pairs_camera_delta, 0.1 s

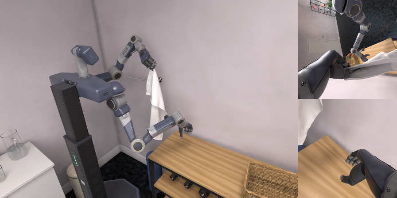R 253 259 1328, 9 90 42, 56 -40 73, 46, tips 15 16 124, 21 77 126, 4 78 125, -12 78 122, -27 80 109. L 23 -221 1298, 68 66 33, 12 -54 84, 0, tips 16 -40 125, 22 -52 126, 3 -49 124, -12 -47 122, -28 -49 110. Camera 999, -8 -90 -42

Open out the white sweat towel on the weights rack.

R: position x=+0 y=+0 z=+0 grip=+1 thumb thumb_x=+0 thumb_y=+0 thumb_z=+0 index index_x=+0 index_y=+0 index_z=+0 middle middle_x=+0 middle_y=+0 middle_z=+0 ring ring_x=+0 ring_y=+1 ring_z=+0 little little_x=+0 little_y=+1 little_z=+0 | L: position x=+0 y=+0 z=+0 thumb thumb_x=+3 thumb_y=-34 thumb_z=-17 index index_x=-3 index_y=+21 index_z=-9 middle middle_x=+1 middle_y=+8 middle_z=-4 little little_x=+0 little_y=-1 little_z=+0
